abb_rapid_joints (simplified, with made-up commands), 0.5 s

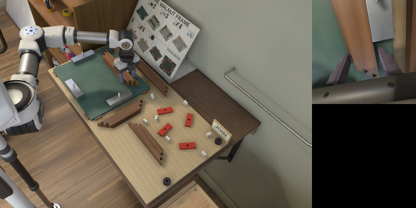R joints -69 94 94 101 87 85 55, 727 162 50, 0 0 -100, 100 5 0, 57. Torso joints 687. Base. Camera 260 -658 1028, 39 49 -78, 82 -58 5
MoveAbsJ [-68.6,94.3,94.2,100.9,86.8,85.3,55.3], v10, fine, tool0;
g_MoveTo 56.6;
Set_torso [687.3];
Set_base [0.0,0.0,0.0];

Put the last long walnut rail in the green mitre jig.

MoveAbsJ [-64.0,96.3,92.0,91.0,84.0,88.1,60.5], v150, fine, tool0;
g_MoveTo 61.6;
